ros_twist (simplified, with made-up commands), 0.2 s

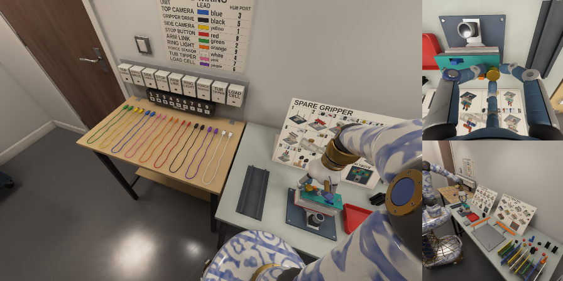R 386 -55 927, 0 -1 -100, 53 85 -1, 31, tips 0 -23 146, 20 11 147, -21 12 146. Base. Camera 14 177 1478, 63 22 -75, 33 -94 0

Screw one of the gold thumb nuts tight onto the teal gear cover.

twist: {linear: {x: 0.000, y: 0.000, z: 0.000}, angular: {x: 0.00, y: 0.01, z: 1.97}}
gripper: {position: 0.031}
thumb: {thumb_x: 0.000, thumb_y: 0.000, thumb_z: 0.000}
index: {index_x: 0.000, index_y: 0.000, index_z: 0.000}
middle: {middle_x: 0.000, middle_y: 0.000, middle_z: 0.000}
cmd_vel: {linear: {x: 0.000, y: 0.000}, angular: {z: 0.00}}
